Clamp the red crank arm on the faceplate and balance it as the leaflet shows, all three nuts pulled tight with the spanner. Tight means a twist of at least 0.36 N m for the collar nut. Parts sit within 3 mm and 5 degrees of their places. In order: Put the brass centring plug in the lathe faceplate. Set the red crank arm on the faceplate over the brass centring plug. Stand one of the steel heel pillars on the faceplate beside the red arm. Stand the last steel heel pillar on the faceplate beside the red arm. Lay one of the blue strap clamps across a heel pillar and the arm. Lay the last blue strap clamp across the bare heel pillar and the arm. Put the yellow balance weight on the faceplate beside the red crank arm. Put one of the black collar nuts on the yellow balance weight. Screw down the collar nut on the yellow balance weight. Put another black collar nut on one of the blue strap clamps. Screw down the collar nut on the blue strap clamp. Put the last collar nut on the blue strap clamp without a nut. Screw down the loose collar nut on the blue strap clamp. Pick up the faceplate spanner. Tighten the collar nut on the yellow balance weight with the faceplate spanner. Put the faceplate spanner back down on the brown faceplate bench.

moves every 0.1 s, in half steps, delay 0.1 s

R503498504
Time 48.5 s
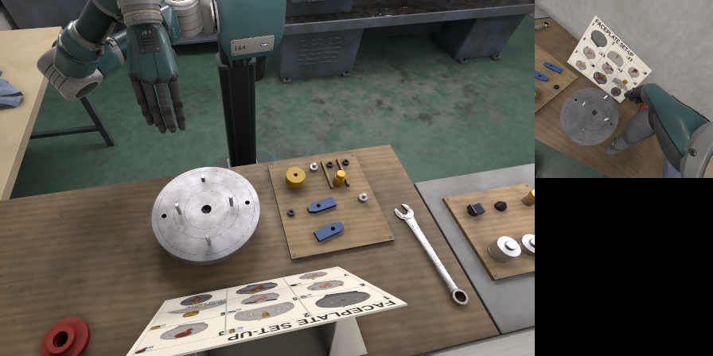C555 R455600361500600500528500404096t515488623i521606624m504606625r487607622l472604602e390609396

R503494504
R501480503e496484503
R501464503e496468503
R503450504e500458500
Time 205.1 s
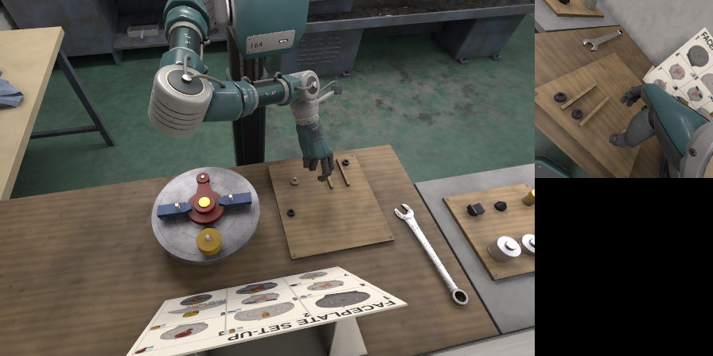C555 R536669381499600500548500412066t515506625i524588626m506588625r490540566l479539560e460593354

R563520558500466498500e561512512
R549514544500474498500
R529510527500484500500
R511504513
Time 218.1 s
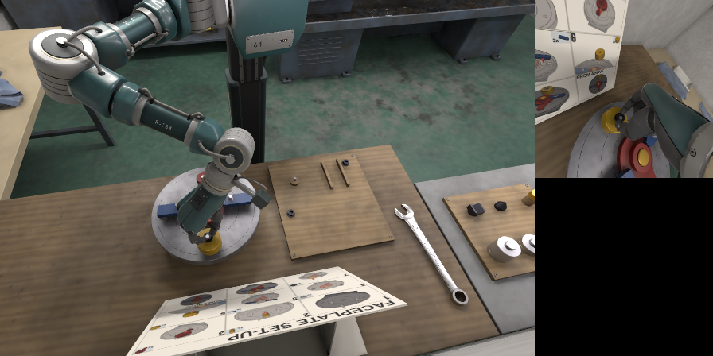C555 R467657320501600499418500443005t515533624i516560624m507545562r490543556l478542551e415585364

R501498502501472502500t501500500i500499500
R499498504502410500500t500499500i500501500
R501498506502390500500t500498500i500501500e420488545
R501498504502388500500t499498500i500502500
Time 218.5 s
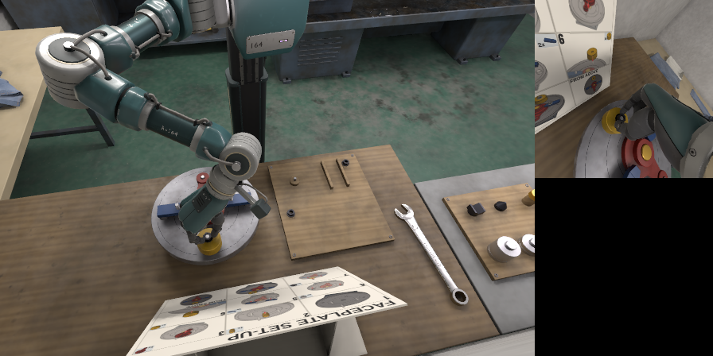C555 R468658319501600500429500430007t516531624i516562625m507545562r490543556l478542551e409583367

R503498505500388500500t499498500i500502500e418500561
R501498504500390500500i500502500
R501498504500390500500t500498500m500500502r500499502l500499501
R501498502498400500500t500498500i500502500m500499506r500498506l501498505e449496552
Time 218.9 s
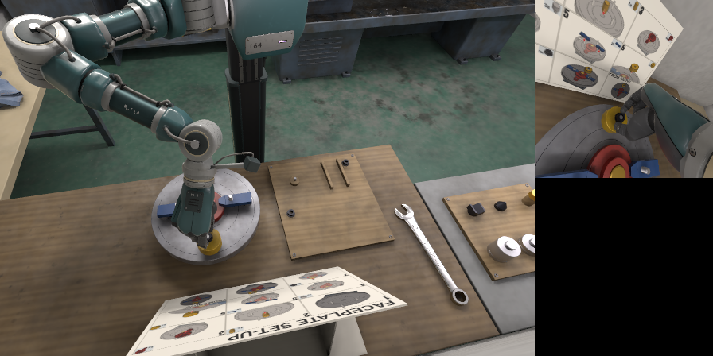C555 R468657320500600501493501400011t515529624i516564625m507545562r490543556l478542551e396584377

R502498500499416498500r500499505l500499503
R502498500500430498500i499502500m500499507r500499503
R500500500500434500500r500500502l500500502
R498498500500436500500m499500505r500500502
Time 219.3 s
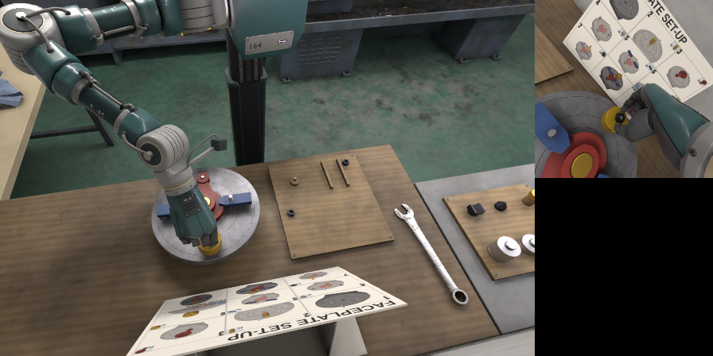C555 R468658320499600501555501417013t515527624i515566625m507544569r490541561l478541554e389583384

R500496500500438498500m499500502r500500502e496518501
R501498502500438498500m500500502r500500502l500500502e501530494
R501500502500434500500r500500502e507538487
R503498503498424500500r500500502
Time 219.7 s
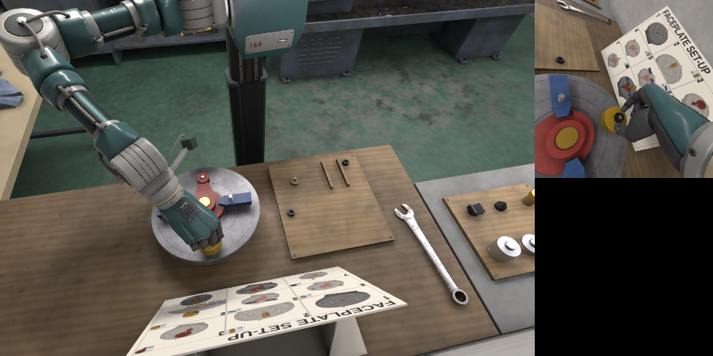C555 R467658320499600501590501456013t515527624i515567625m506543573r490541564l478540557e390588383

R503498503500416498500m500500501r500500502l501500501
R503498503500406500500l501499502
R503500503500394500500l501499501
R501500502500388500500e580528437
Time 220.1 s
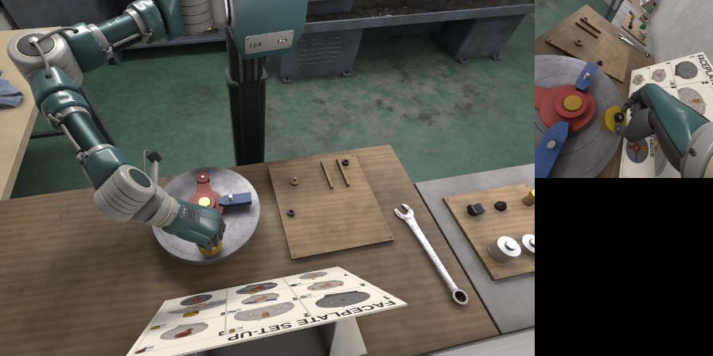C555 R467657320500600500600500510013t515527624i515567625m507543574r490541566l479540559e396592377

R501498502500388500500t500501500
R501500504500388502500t500505500i500496500
R501500504500390502500e591500451
R501502504500424502500t500504500i500496500
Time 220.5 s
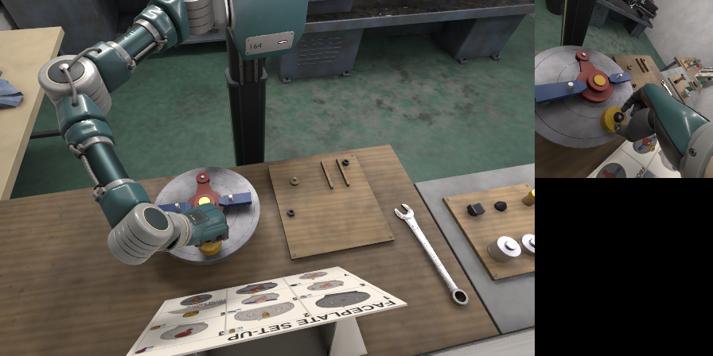C555 R468658320501600500551499586010t515529624i515566625m507543574r490541566l479539559e417596362

Rt500504500i500496500
R497500503499494504500t500504500i500496500
Rt500499500i500496500
R500498502500504502500t501503499i500497499
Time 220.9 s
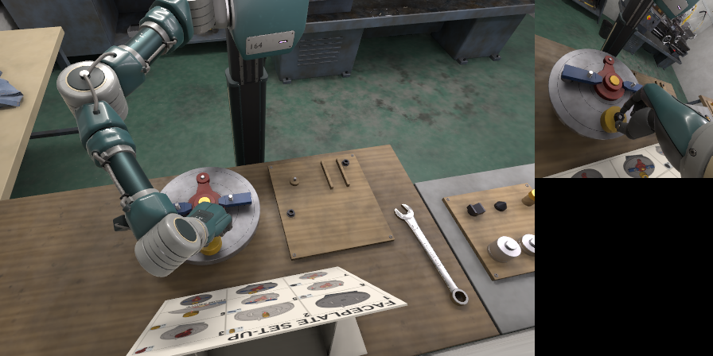C555 R468658320501600500530500596006t514532625i515562626m507543574r490541566l479539559e420596361

R501500502500538502500t502508498i501494498m500500498r500500498l500500499
R500500502500582500500t502511497i501491497m500500497r500500497l500500497e442502528
R498500501500606500500t502509498i501493498m500500497
R499500504498612500500t502510497i501492497m500500497r500500497l501500497
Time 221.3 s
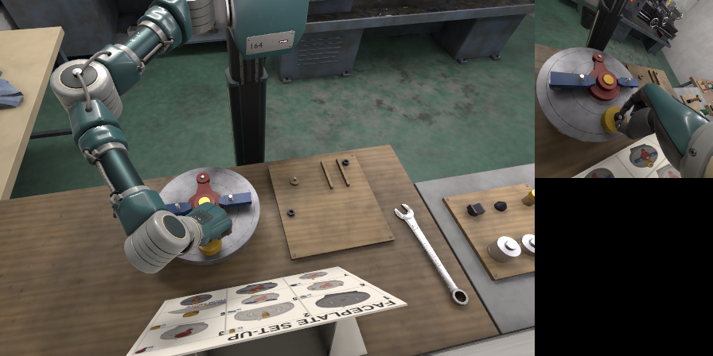C555 R468658320500600500556500583004t514533624i515561625m507544572r490541564l479539558e414596364

R501498504498612500500i502490497m500500497r500500497e411492564
R501500504500612500500t503510497m500500497l501501498
R501500502500604498500m500500497r500500497l500500498
R501498504499592498500m500500497l500500498
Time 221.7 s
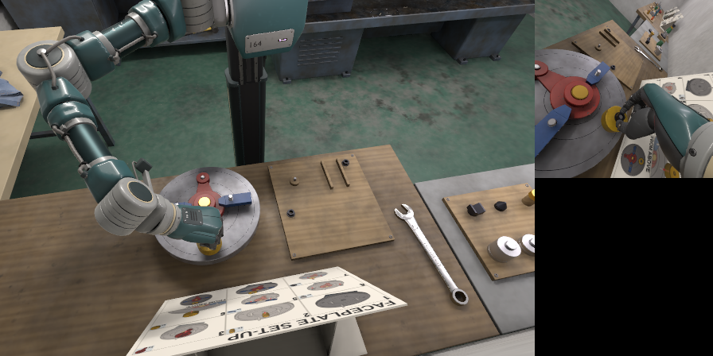C555 R467658320499600501600501505004t514534624i516561625m507544568r490540561l479540554e393594379

R501500504498584500500t503510497m500500497r500501497l500500498
R501500504498576500500
R503500505500570500500m500500497r499501498l500501499
R503500505500568500500
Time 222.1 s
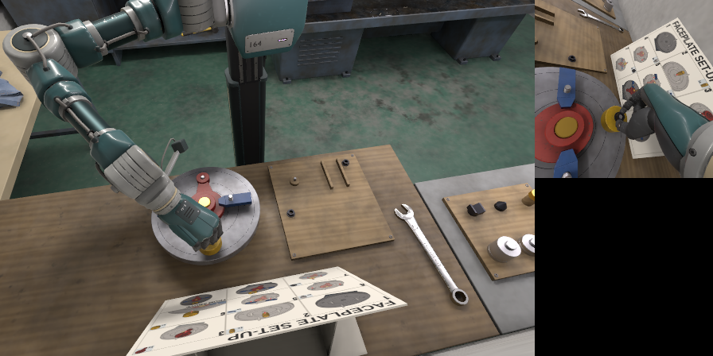C555 R467658320500600500588500453004t514534624i516562625m507544565r491541558l479540552e388592385

R503500503498568501500
R505500505498568501500m500501499r500501499l500501499
R505500503500568500500
R503500503500574500500
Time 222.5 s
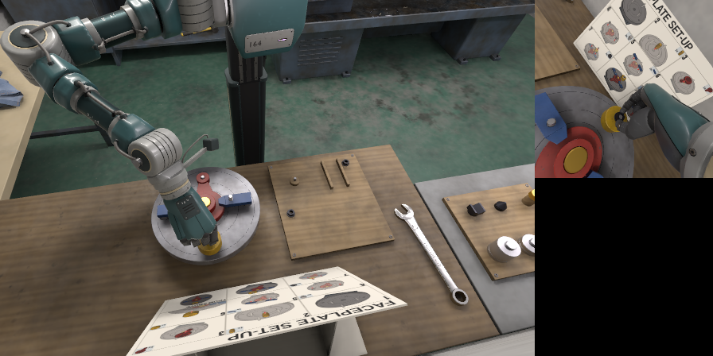C555 R467658320500600500554500416004t514534624i516562625m507544563r490542557l478541551e387592386

R503500503500586502500
R503500503500596502500
R503500503498604501500
R504500501500610502500
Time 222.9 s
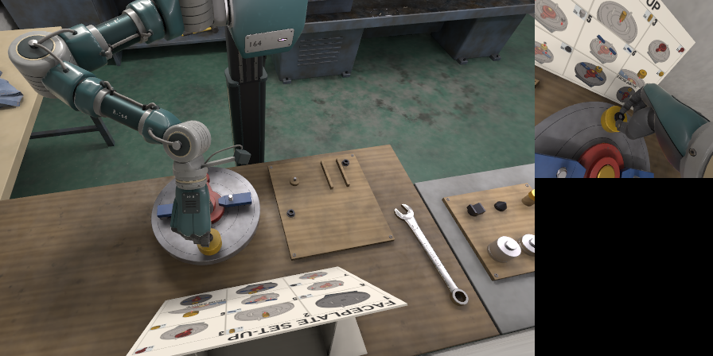C555 R467658320501600501495501400004t514533624i516561625m507545562r490542556l478542551e394594379

R504500501500612502500
R504500501500614502500
R504500501500614502500t505511497i501491497r500501499e593456444
R504498501500584502500t503507498i500494498r500501500e571436459
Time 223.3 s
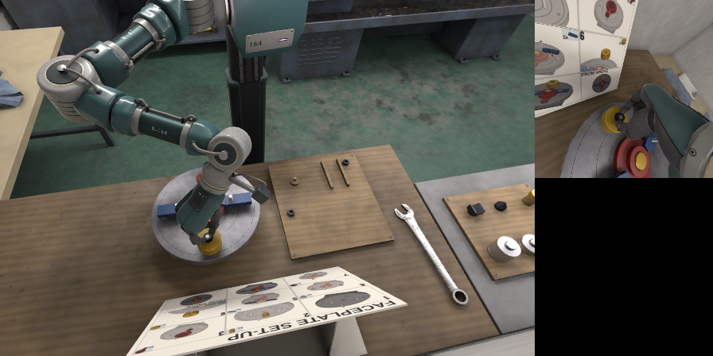C555 R467658320501600500423501436004t514533624i516561625m507545562r490542556l478542551e410599366

R502496500500502502500t501501500i500498500r500499500
R500496502502426500500t500499500i501500500r500499500e453482524
R497496503500394500500t500498500i501501500
R501498504500388500500t499498500i500502500e420490551
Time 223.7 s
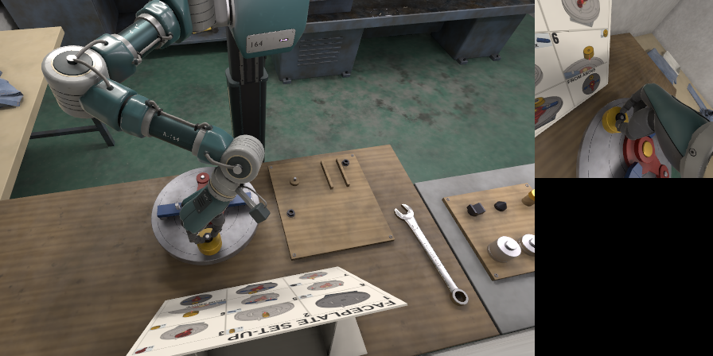C555 R468658319500600500418501443006t515532624i516562625m507545562r490542556l478542551e413589364

R503498503500388500500t499498500i500503500
R501498502498388500500t499497500i500503500e421500566
R501498502498390500500t500497500i500502500m500500502r500500502l500499501
R501498502498396500500m500499506r500500504e448494554
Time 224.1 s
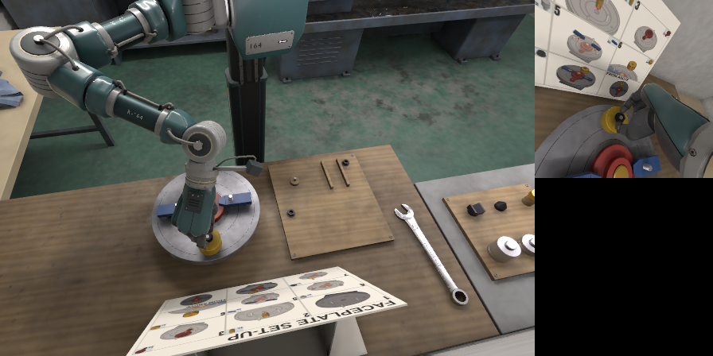C555 R467658320500600501487501401010t514529624i516565625m507545562r490542556l478542551e396588376

R501498502499410498500t501499500i499501500m500498507r500499503l500499504
R502496500499424498500t501499500m499499507r500499506
R500498500500432498500i499501500m499500502l501499506
R500498500500434498500m500500502r500499504
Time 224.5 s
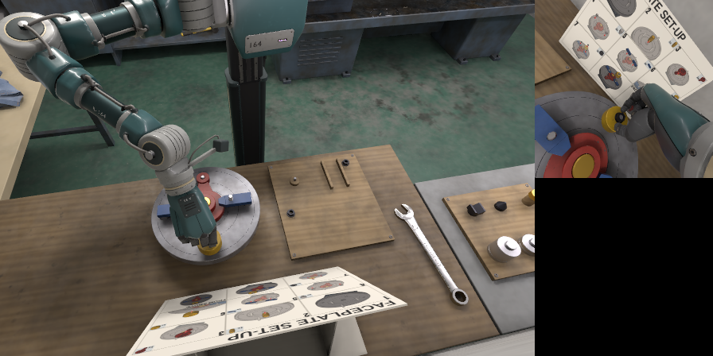C555 R468658320499600500558501418013t515527624i515567625m506543571r490541562l478540555e388587385

R502498500500436498500m500500502r500500502l501499504
R501498502498436500500r500500502
R501498502498432500500m500500502e509524486
R501498502500424500500m500501502
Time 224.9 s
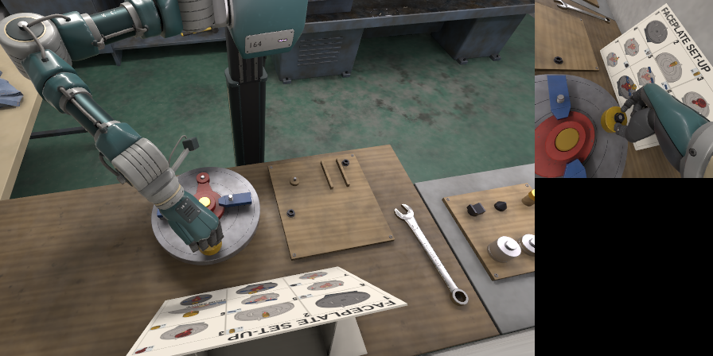C555 R467658320500600500586501449013t515526624i515567625m506543572r490540565l479539559e388588384

R503500505500416500500
R503498503500406500500
R503498503500396500500e562540447
R503500503500390500500
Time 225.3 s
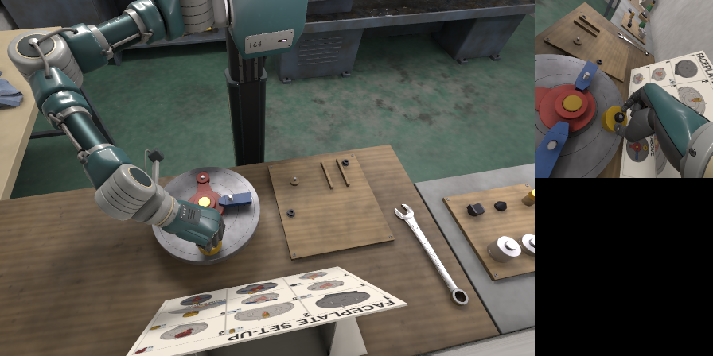C555 R467658320499600500600501508014t515526624i515567625m506544574r490540566l479539560e395593377

R501502504500388500500t500501500i500499500
R501498504500386500500t500505500i500495500e594502442
R501500504500388502500
R501500502499422504500t500504500i500495500
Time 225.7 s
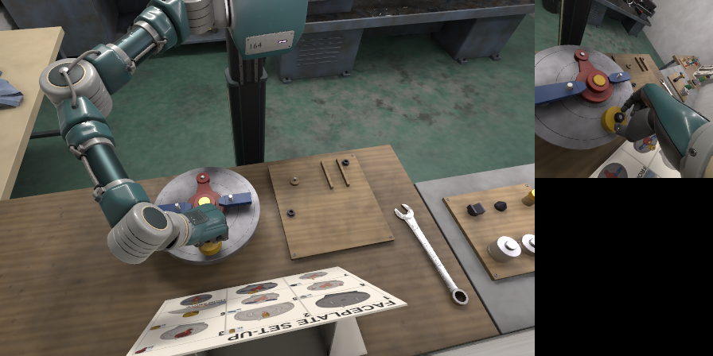C555 R468658320502600500552499585010t515529624i515565626m506544574r490540566l479539560e417598363

R500500502501466504500t500504500i500495500
Rt500499500i501495500
Rt501503499i501496498
Rt501507498i501492497m500500497r500500498l500500498
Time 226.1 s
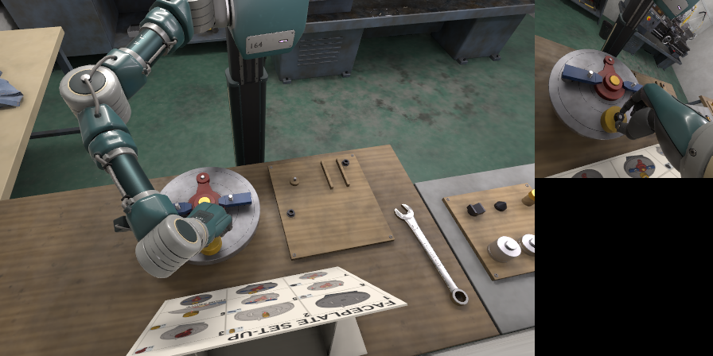C555 R468658320501600501529499596006t514531625i515562626m506544574r490540566l479539560e420598361

R501500502498530501500t501510497i501491496r500500497
R501500502498572501500t501505499i500494499m500500497l501500497e447498525
R500498502500596500500i501495499m500500497r500500497
R500498502500600500500t501505498i501493498m500500497r500500497l501500497
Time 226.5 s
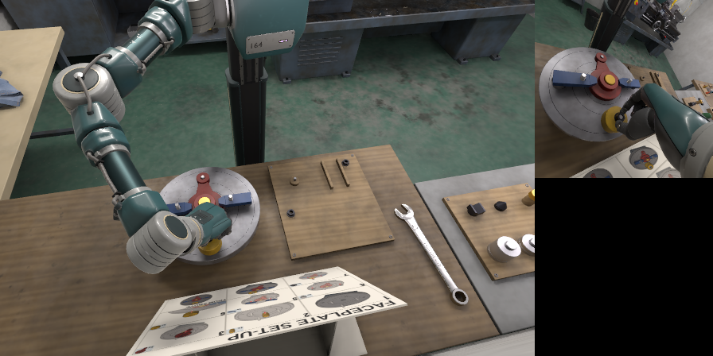C555 R468658320500600500552501585005t515532624i515561625m506544571r490540563l479539557e415598364

R501500502498602500500t502507498i501491497m500500497r500500497e419498555
R501500502498602500500t502508498m500500497r500500497l500500498
R499500504499600498500t502509498i502490497m500500497r500500497l500500498e431486558
R499500504499598498500t502510498m500500497l500501498
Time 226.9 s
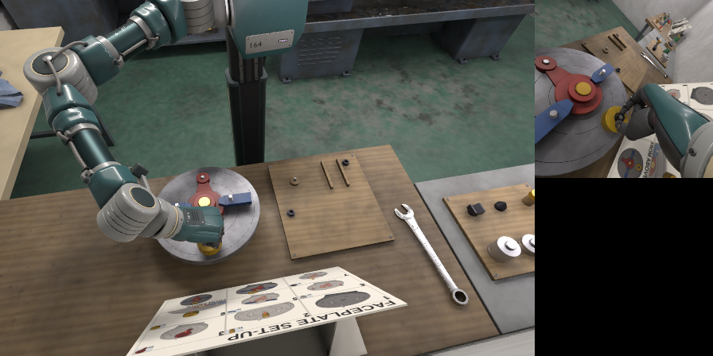C555 R468658320499600500596501526005t515532624i515561625m507544568r491540560l479539554e398597374

R501500504498592500500m500500497r499501498
R501500504500580500500t502509497l500501499
R501500504500572500500
R501500504500570500500m500501499r500501499l500501499
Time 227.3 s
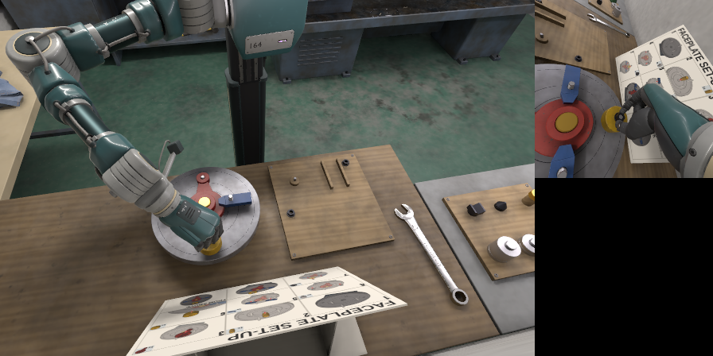C555 R467658320500600501589501455004t515533624i516561625m507544564r490541557l479540552e388594385

R503500505498570500500
R503500505500570502500
R503500505500574502500r500502499l500501499
R503500503500582502500
